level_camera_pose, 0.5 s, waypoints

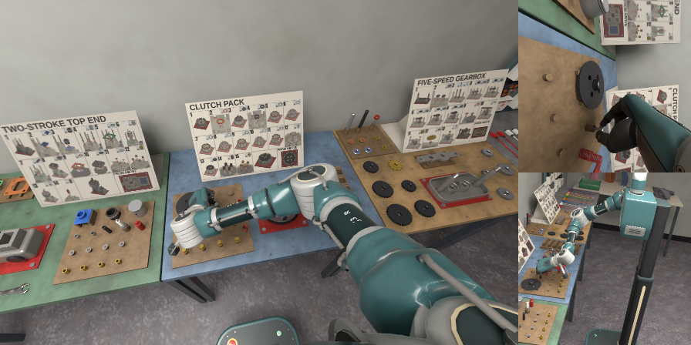R -154 678 367, 48 77 41, -64 -1 77, 1, tips 16 36 124, 16 59 126, 7 45 63, -10 43 56, -22 42 51. Base. Head -11 53. Camera 1528, 0 80 60, 100 0 0
R462669342548577541436499577001t500500500i500500500m500500500r500500500l500500500 B500500500 E500500

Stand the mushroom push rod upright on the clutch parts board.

R462671342548578541436499577000t500508498i501491497m500500501r500500501
